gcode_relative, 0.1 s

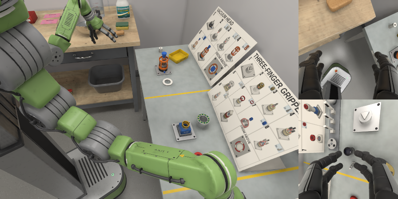R 383 -671 100, 25 -39 -89, -87 31 -38, 29, tips 18 -23 147, 18 23 147, -18 22 147, -18 -23 147. L 457 353 138, 35 -3 -94, 59 -77 25, 126, tips 18 74 147, 18 -74 147, -18 -74 147, -18 74 147. Base. Camera 152 -595 690, 36 54 -76, 83 -56 0

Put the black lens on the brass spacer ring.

T1 G91 G1 X3.5 Y-5.4 Z-6.7 A4.6 B3.0 C0.1 S29.4
